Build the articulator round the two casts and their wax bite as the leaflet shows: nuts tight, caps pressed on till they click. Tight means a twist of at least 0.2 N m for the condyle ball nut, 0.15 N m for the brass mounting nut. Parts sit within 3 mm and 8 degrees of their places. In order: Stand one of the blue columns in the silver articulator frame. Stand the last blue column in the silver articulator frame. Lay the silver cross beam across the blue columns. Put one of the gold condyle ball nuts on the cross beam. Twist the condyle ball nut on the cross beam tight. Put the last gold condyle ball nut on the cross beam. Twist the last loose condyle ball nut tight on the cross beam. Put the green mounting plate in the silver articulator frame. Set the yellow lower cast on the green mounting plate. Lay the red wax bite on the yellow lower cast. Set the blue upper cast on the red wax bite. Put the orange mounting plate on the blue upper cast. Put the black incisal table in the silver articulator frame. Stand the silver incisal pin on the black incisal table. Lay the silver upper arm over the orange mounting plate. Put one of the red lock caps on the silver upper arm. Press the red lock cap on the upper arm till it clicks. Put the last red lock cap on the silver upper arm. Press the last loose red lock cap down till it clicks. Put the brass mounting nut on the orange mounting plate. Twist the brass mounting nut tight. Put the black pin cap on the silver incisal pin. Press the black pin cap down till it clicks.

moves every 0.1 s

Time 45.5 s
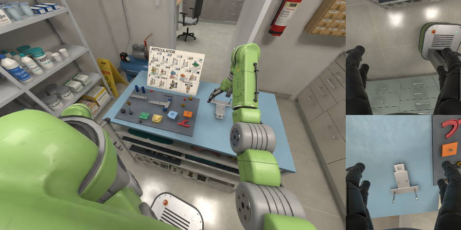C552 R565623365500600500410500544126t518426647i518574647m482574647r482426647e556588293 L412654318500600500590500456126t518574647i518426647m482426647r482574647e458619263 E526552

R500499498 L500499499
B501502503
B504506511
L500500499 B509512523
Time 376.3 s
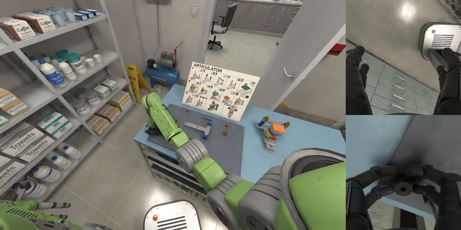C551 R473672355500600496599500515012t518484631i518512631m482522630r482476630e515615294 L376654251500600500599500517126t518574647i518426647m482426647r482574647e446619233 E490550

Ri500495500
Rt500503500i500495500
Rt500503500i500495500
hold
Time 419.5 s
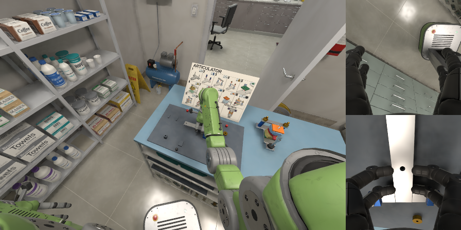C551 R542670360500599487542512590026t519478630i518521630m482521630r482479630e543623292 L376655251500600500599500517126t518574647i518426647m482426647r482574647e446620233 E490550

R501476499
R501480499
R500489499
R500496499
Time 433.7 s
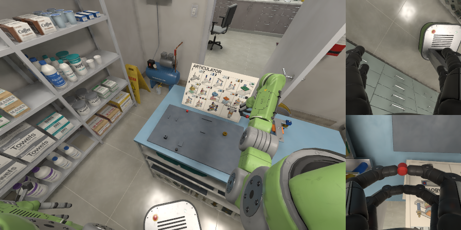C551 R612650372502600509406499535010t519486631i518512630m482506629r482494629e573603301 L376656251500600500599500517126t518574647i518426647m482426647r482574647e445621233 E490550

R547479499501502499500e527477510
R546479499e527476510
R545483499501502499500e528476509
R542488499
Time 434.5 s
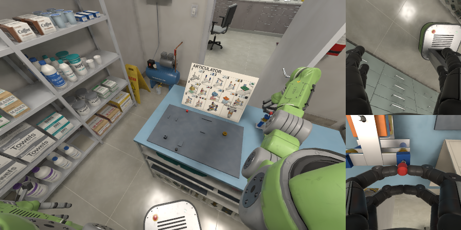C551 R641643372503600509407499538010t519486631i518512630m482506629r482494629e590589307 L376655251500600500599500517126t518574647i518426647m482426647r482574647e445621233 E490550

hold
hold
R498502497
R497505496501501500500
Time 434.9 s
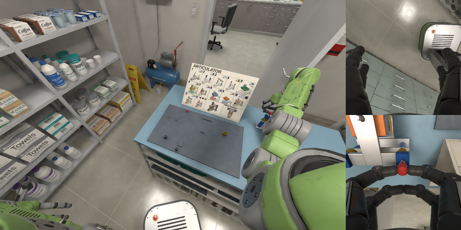C551 R641644372504599510407500538010t519486631i518512630m482506629r482494629e590590307 L376655251500600500599500517126t518574647i518426647m482426647r482574647e445621233 E490550

hold
hold
hold
hold
R499501498500499500500
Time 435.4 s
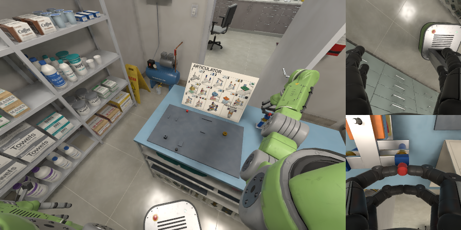C551 R640645372504599510408499539010t519486631i518512630m482506629r482494629e589592306 L376655251500600500599500517126t518574647i518426647m482426647r482574647e445621233 E490550

R499503498
R499504498499499500500
R499503499
R499501499
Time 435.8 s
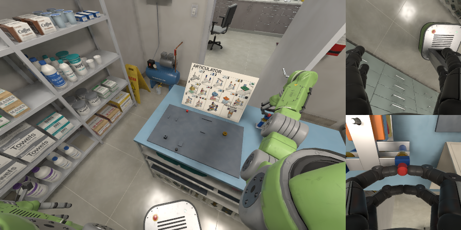C551 R640647372503600509407500537010t519486631i518512630m482506629r482494629e589592306 L376655251500600500599500517126t518574647i518426647m482426647r482574647e445621233 E490550

R499500499
hold
hold
Rt500505498i500492496m500494497r500506497
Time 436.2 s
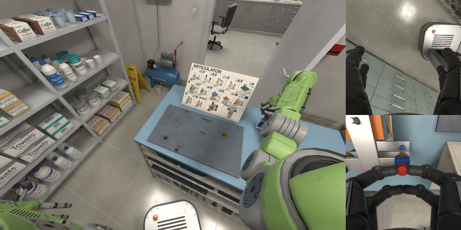C551 R640647372503600509407500537010t519486631i518512630m482506629r482494629e589592306 L376655251500600500599500517126t518574647i518426647m482426647r482574647e445621233 E490550

Rt500502499i500497499m500498499r500502499
Rt500499500i500501500m500501500r500499500
Rt500499500
Rt500498500i500502500m500502500r500498500
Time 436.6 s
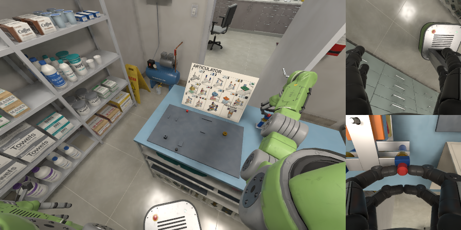C551 R640647372503600509407500537013t519485631i518514631m482507630r482493630e589592306 L376655251500600500599500517126t518574647i518426647m482426647r482574647e445621233 E490550

Rt500498500i500502500m500502500r500498500
Rt500494500i500506500m500507500r500493500
Rt500494499i500507499m500511500r500489500
Rt500497500i500504500m500510501
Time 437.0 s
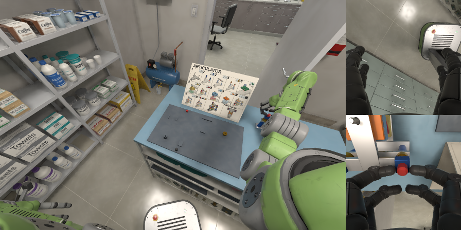C551 R640647372503600509407500537023t519479631i518518631m482513630r482487630e589592306 L376655251500600500599500517126t518574647i518426647m482426647r482574647e445621233 E490550

Rm500507501r500493501
Rt500502500
hold
R499498499m500501500
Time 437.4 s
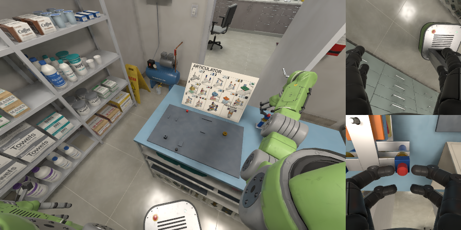C551 R640647372503600509407500537024t519480631i518520631m482519631r482481631e589592306 L376655251500600500599500517126t518574647i518426647m482426647r482574647e445621233 E490550

R499494498
R499491498
R500489498499500500500
R500489499
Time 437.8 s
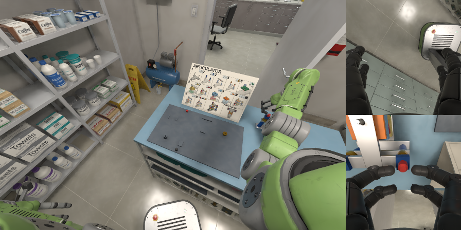C551 R640643371503600508407500537024t519480631i518520631m482520631r482481631e590591306 L376655251500600500599500517126t518574647i518426647m482426647r482574647e445621233 E490550

hold
hold
hold
Rt500505500i500495500m500495500r500505500
R499498498
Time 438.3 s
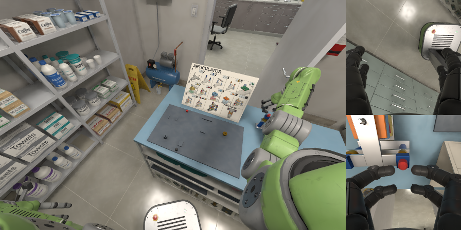C551 R640643371503600508407500537022t519481631i518519631m482519631r482481631e590590307 L376655251500600500599500517126t518574647i518426647m482426647r482574647e445621233 E490550

Ri500495500m500495500r500505500
Rt500503500i500495500m500495500r500505500
Rt500503500i500495500m500495500r500505500
Ri500495500m500495500r500505500
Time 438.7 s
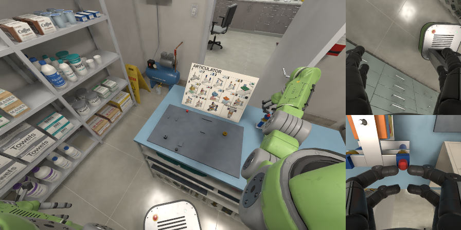C551 R640643371503600508407500537011t519486631i518513631m482513631r482487631e590590307 L376655251500600500599500517126t518574647i518426647m482426647r482574647e445621233 E490550

Rt500503500i500495500m500495500r500505500
Rt500504500i500495500m500495500r500505500
Ri500495500m500495500r500505500
Rt500504500i500495500m500495500r500504500
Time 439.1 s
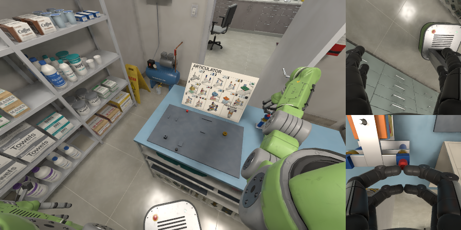C551 R640643371503600508407500537001t519490631i518507631m482508631r482493631e590590306 L376655251500600500599500517126t518574647i518426647m482426647r482574647e445621233 E490550

Rt500504500
Rt500504500
Rt500502498i500495497m500495497r500505497
Rt500508494i500486491m500486491r500515491
Rt500514489i500477482m500477482r500523482
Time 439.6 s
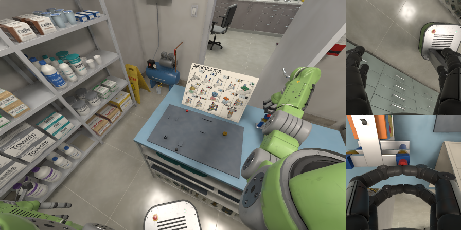C551 R640643371503600508407500537000t519493630i518504631m482506631r482494631e590590306 L376655251500600500599500517126t518574647i518426647m482426647r482574647e445621233 E490550

R499500499t500518486i500473476m500472476r500528476
R499501499i500474477
R499502499m500473477r500527477
R499503498t499517486
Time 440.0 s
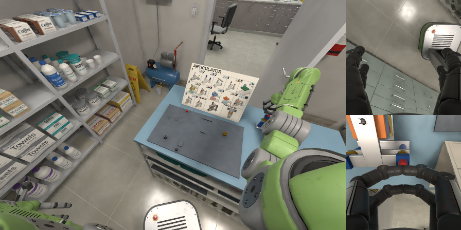C551 R640643372503600508407500537000t519494630i518504631m482505630r482495630e590590307 L376655251500600500599500517126t518574647i518426647m482426647r482574647e445621233 E490550

hold
hold
R500502499
hold
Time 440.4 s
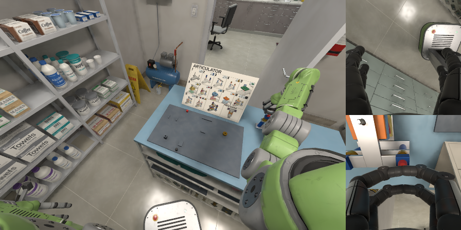C551 R640644372503600508407500537000t518494629i518504630m482505630r482495630e590590307 L376655252500600500599500517126t518574647i518426647m482426647r482574647e445621233 E490550

Ri500475479
R499503499
R499505499
R499506499
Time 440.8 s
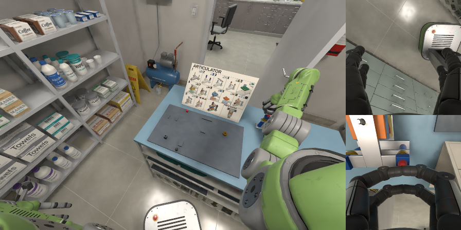C551 R640644372504600508407500537000t518494629i518504629m482505630r482495630e590590307 L376656252500600500599500517126t518574647i518426647m482426647r482574647e446621233 E490550

R500508499
R500509499t500516488
hold
hold
R500497499
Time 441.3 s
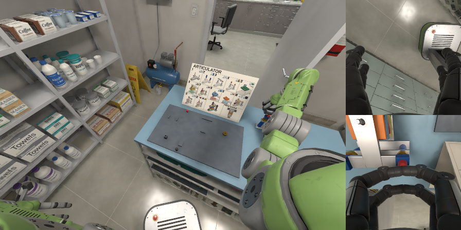C551 R641644372504600508407500537000t518494629i518504629m482505630r482495630e591590308 L376656252500600500599500517126t518574647i518426647m482426647r482574647e446621234 E490550

R497486499
R485480504500501500500
R468483507500502500500m500474478r500527478
R454493510500502500500t500509493i500484487m500483486r500518486
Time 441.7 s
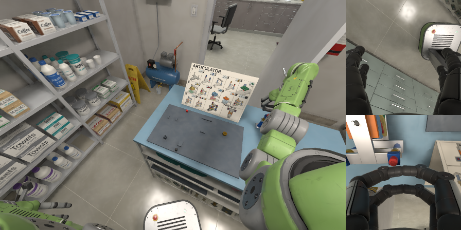C551 R633638373503600508408500539000t518494629i518504629m482505630r482495630e585589307 L376655251500600500599500517126t518574647i518426647m482426647r482574647e445621233 E490550

R447502512500502500500t500494499i500504497m500503496r500498496
R446508514500503500500t500484502i500519501m500518500r500483500e472513502
R446509514500503501500t500483503i500520502m500519501r500481501e473511503
R447510514500503501500i500517503e473512503
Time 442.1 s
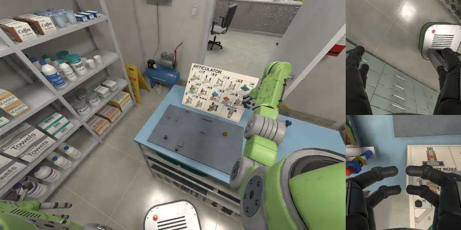C551 R611641380504600508409500542018t518481631i518516630m482516629r482484630e574596308 L376656251500600500599500517126t518574647i518426647m482426647r482574647e446621233 E490550

R447509514500503500500e474512505
R446509513500502500500e475509505
R446508513500502501500t500499499
R446509513500503501500
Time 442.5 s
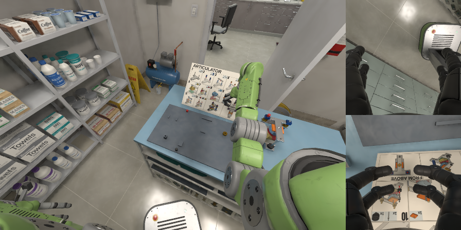C551 R588645386504600508411500546032t518476632i518524631m482524630r482476631e563600309 L376655251500600500599500517126t518574647i518426647m482426647r482574647e445621233 E490550

R447509514500503500500
R447509514500503500500
R447509514500502501500
R447509514501502501500
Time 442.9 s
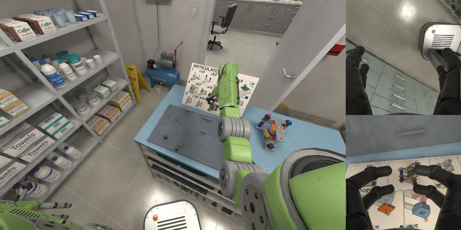C551 R565649392505600507413501550032t518476631i518524631m482524630r482476631e552602313 L376655251500600500599500517126t518574647i518426647m482426647r482574647e446621233 E490550

R446509513501503501500
R446509513500503500500
R447509514500502500500
R448510514501502501500
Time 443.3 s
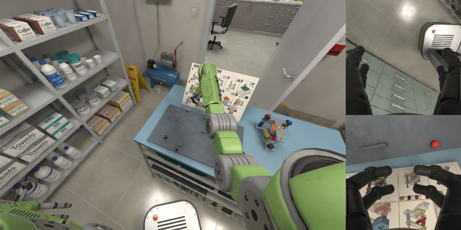C551 R541654399505600506415501553032t518476631i518524631m482524630r482476631e541602318 L376655251500600500599500517126t518574647i518426647m482426647r482574647e446621233 E490550

R453512512501502501500
R466514508501502501500
R480514504
R492509501
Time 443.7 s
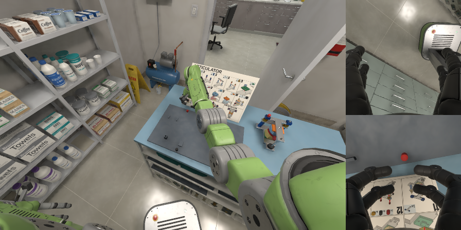C551 R526660403505600506417501555032t518476631i518524631m482524630r482476631e534600322 L377655251500600500599500517126t518574647i518426647m482426647r482574647e446621233 E490550

hold
R502499499501500500500
hold
R501501499
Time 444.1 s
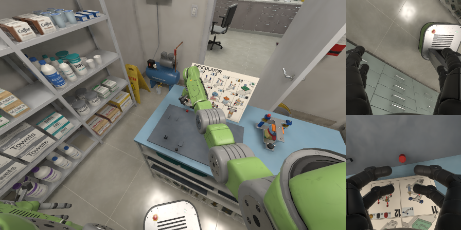C551 R525661403505600507417500556032t518476631i518524631m482524630r482476631e534601322 L376655251500600500599500517126t518574647i518426647m482426647r482574647e446621233 E490550

R502509500
R503517500
R504523501
R504525501501501500500
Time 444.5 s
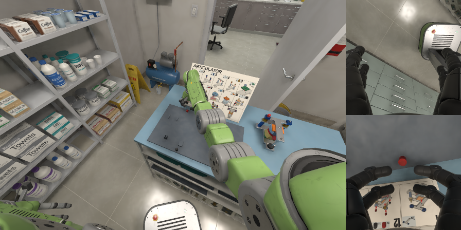C551 R526668404505600507417500555032t518476631i518524631m482524630r482476631e534602323 L376655251500600500599500517126t518574647i518426647m482426647r482574647e446621233 E490550

R503521500
R501514499
R500507498
hold
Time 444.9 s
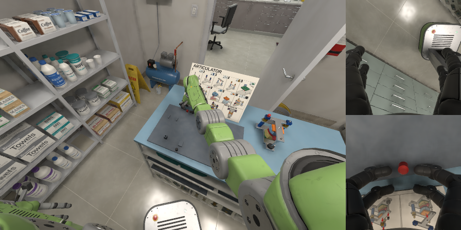C551 R527675404505600507417500556032t518476631i518524631m482524630r482476631e534603323 L376655251500600500599500517126t518574647i518426647m482426647r482574647e446620233 E490550

hold
Rt500504500i500497500m500497500r500503500
R501499499t500506500i500495500m500495500r500505500
Ri500495500r500505500
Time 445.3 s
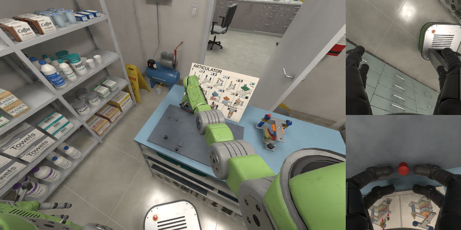C551 R527675404505600508417500556027t518479631i518522631m482522630r482478631e534604323 L376655251500600500599500517126t518574647i518426647m482426647r482574647e446621233 E490550

Ri500495500m500495500r500505500
Rt500502500i500495500m500495500r500505500
Rt500502500i500495500m500495500r500505500
Rt500503500i500495500m500495500r500505500
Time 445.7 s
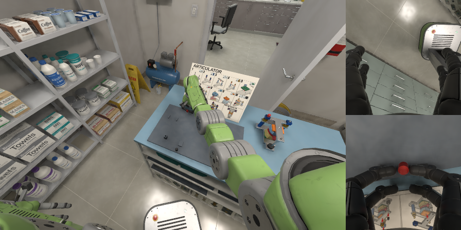C551 R527675404505600508417500556018t518482631i518516631m482516630r482484631e534604323 L376655251500600500599500517126t518574647i518426647m482426647r482574647e446620233 E490550

Rt500504500i500495500m500495500r500505500
Ri500495500m500495500r500505500
Rt500499500i500499500m500495500r500505500
Ri500500499m500495500r500505500
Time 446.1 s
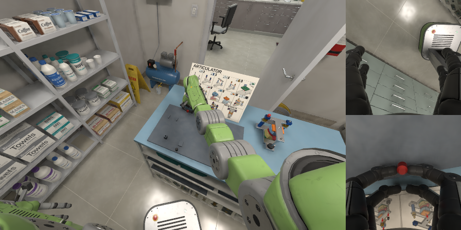C551 R527674404505600508417500556013t518484631i518513632m482511630r482489631e534604323 L376655251500600500599500517126t518574647i518426647m482426647r482574647e446621233 E490550

Rm500495500r500505500
Rm500495500r500505500
Rt500503499i500497499m500499499r500502499
Rt500507497i500492497m500495496r500505496
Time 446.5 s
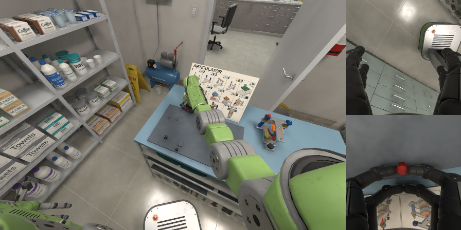C551 R527675404505600508417500556014t518483631i518513630m482507631r482493631e534604323 L376655251500600500599500517126t518574647i518426647m482426647r482574647e446620233 E490550

Rt500509496i500489495m500492494r500508494
Rr500508494
Ri500489495m500492496
hold
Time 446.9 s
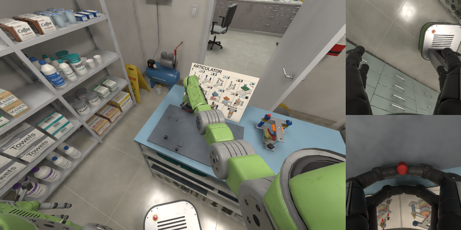C551 R527675404505600508417500556010t518486630i518512631m482506629r482494629e534604323 L376655251500600500599500517126t518574647i518426647m482426647r482574647e446620233 E490550

Ri500489494
R501499498r500508496
hold
hold
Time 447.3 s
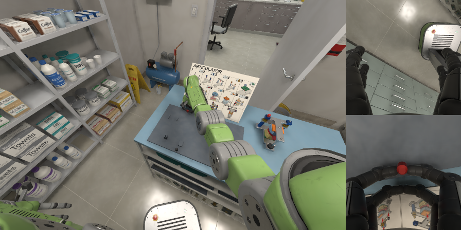C551 R527674404505600508417500556010t518486630i518512631m482506629r482494630e534604323 L376655251500600500599500517126t518574647i518426647m482426647r482574647e446620233 E490550

hold
R501496499
R501490499
R501483498
R500478498
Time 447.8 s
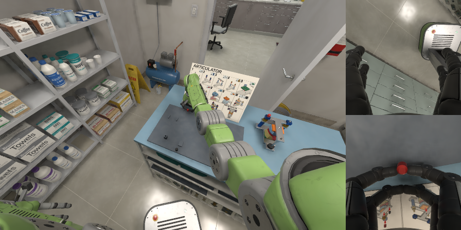C551 R527671404505600508417500556010t518486630i518512631m482506629r482494630e535604322 L376655251500600500599500517126t518574647i518426647m482426647r482574647e446620233 E490550

R500477499
R500481499
R501489498
hold
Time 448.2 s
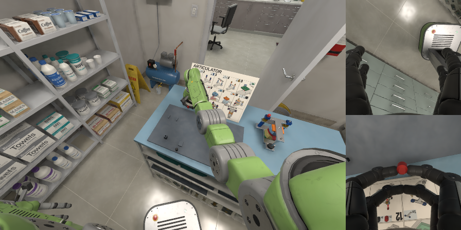C551 R527663404505600508417500556010t518486630i518512631m482506629r482494630e535602322 L376655251500600500599500517126t518574647i518426647m482426647r482574647e446621233 E490550

hold
hold
R503489498500499500500
R508479496500497500500
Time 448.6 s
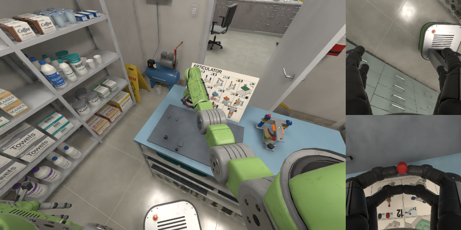C551 R528660404505600508417500555010t518486630i518512631m482506629r482494630e535601322 L376655251500600500599500517126t518574647i518426647m482426647r482574647e446620233 E490550

R523475491500491500500
R539479485499485500500
R549484483499482500500
R553489481499480500500
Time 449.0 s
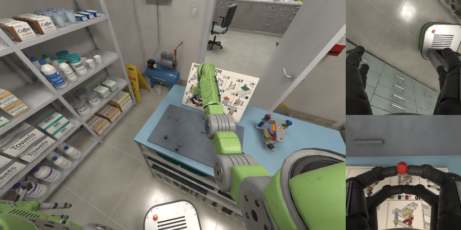C551 R544652398503600509407500535010t518486630i518512631m482506629r482494630e542603318 L376655251500600500599500517126t518574647i518426647m482426647r482574647e446620233 E490550

R553491481499480500500
R553491481499480500500
R553491482499480499500
R553491481499480499500
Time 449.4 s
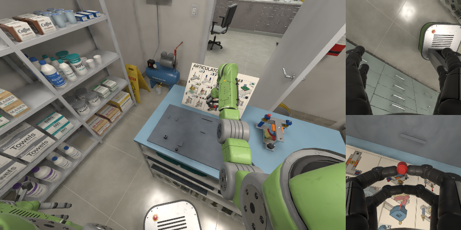C551 R567648391500600509400500506010t518486630i518512631m482506629r482494630e553604311 L376655251500600500598500517126t518574647i518426647m482426647r482574647e446621233 E490550

R552491481499480500500t501506498i500488493
R552491481499480500500
R552491482499480499500
R552491482499480499500
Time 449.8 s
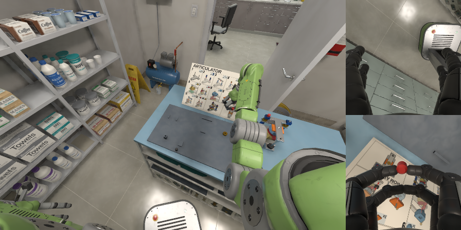C551 R589645383498600507403500476010t519486631i518512631m482506629r482494630e564600308 L376655251500600500599500517126t518574647i518426647m482426647r482574647e445621233 E490550

R552490482500480499500
R551490481500481500500
R551490481500481500500e526480496 Le500501500
R551491481500480499500e527484498
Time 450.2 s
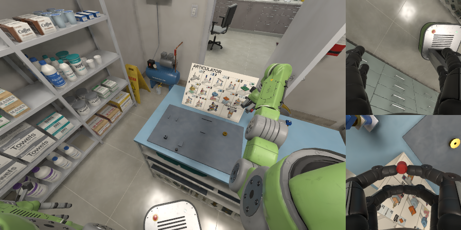C551 R612642375495600507414499449010t519486631i518512631m482506629r482494630e575594306 L376656251500600500599500517126t518574647i518426647m482426647r482574647e445621233 E490550

R551491481500480499500e528487499
R551491482500480499500e529489501
R551489482500480499500e530486501
R550490482500480499500e531484501
